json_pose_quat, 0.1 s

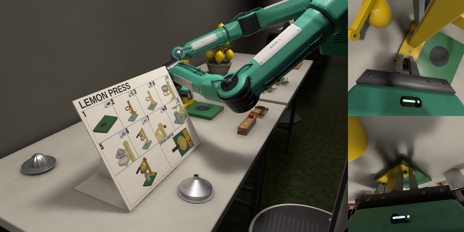R 646 -30 42, -42 31 -85, -60 -80 0, 16. L 656 83 41, 10 -50 -86, -98 -20 0, 16. Base. Camera 158 1221 500, 38 -84 -39, -91 -41 0
{"right": {"position": [0.646, -0.030, 0.042], "rotation": [0.086, -0.914, 0.303, 0.257], "gripper": 0.016}, "left": {"position": [0.656, 0.083, 0.041], "rotation": [0.165, 0.747, -0.610, 0.204], "gripper": 0.016}, "base": [0.000, 0.000, 0.000]}

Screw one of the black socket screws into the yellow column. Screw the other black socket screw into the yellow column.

{"right": {"position": [0.646, -0.029, 0.042], "rotation": [0.053, -0.943, 0.199, 0.262], "gripper": 0.000}, "left": {"position": [0.655, 0.082, 0.042], "rotation": [0.147, 0.802, -0.534, 0.223], "gripper": 0.000}}
